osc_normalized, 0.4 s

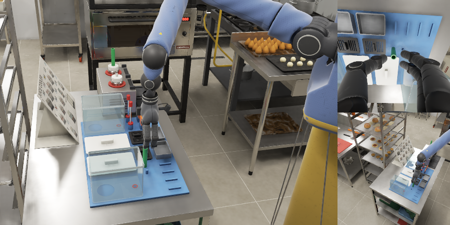R 514 -695 143, 2 0 -100, 70 71 2, 33, tips 0 -28 176, 15 27 178, -15 27 178. Base. Camera 1535 -41 1000, -75 -42 -51, -51 86 6

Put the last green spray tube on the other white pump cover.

[-0.001, 0.003, -0.055, 0.000, 0.000, 0.000, 0.59, 0.000, 0.013, 0.000, 0.000, -0.007, 0.000, 0.000, -0.010, 0.000, 0.000, 0.000, 0.000]
